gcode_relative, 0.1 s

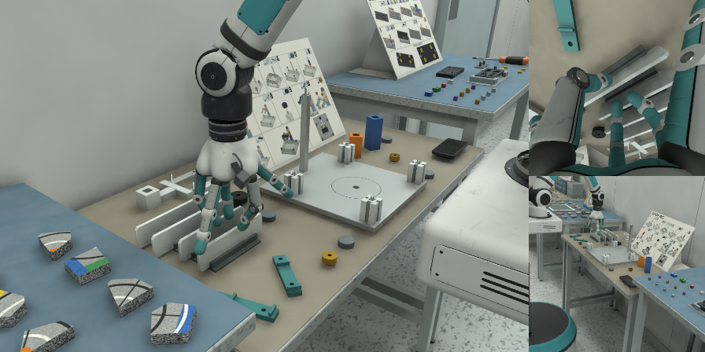R 507 133 70, 0 0 -100, 100 -1 0, 30, tips 0 -23 147, 109 -35 133, 14 19 147, -13 19 147, -113 -37 129. Base. Camera 36 642 471, 56 -71 -42, -79 -62 0

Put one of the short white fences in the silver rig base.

G91 G1 X0.9 Y0.7 Z-6.8 A0.0 B0.0 C0.0 S30.8
M100 (index) 1.3 0.1 -1.4
